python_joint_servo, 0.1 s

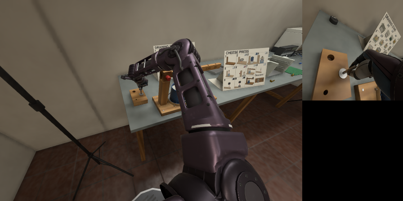R joints -61 145 30 77 -96 54 -84, 609 -351 84, 0 0 -100, 60 -80 0, 0, tips 13 33 104, 14 48 105, 5 37 58, -8 34 52, -17 33 47. Torso joints 616. Base. Head -38 42. Camera 117 -54 494, 58 -46 -67, -62 -79 0
arm.servo_j([-1.065, 2.529, 0.516, 1.335, -1.681, 0.950, -1.465])
arm.gripper.move(0.000)
arm.move_thumb(0.013, 0.033, 0.104)
arm.move_index(0.014, 0.048, 0.105)
arm.move_middle(0.005, 0.037, 0.058)
arm.move_ring(-0.008, 0.034, 0.052)
arm.move_little(-0.017, 0.033, 0.047)
torso.move(0.616)
base.move(0.000, 0.000, 0.000)
head.move(-0.665, 0.734)

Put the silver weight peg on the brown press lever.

arm.move_thumb(0.014, 0.043, 0.101)
arm.move_index(0.015, 0.038, 0.101)
arm.move_middle(0.005, 0.037, 0.056)
arm.move_ring(-0.008, 0.034, 0.051)
arm.move_little(-0.017, 0.033, 0.046)
head.move(-0.663, 0.734)
